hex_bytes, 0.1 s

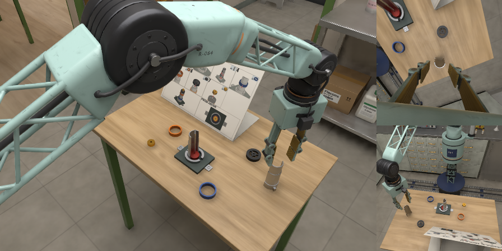R 293 733 627, 0 100 0, 96 0 27, 66. Camera 897, 0 69 72, 100 0 0

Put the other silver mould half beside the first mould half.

804807874800800800A9B
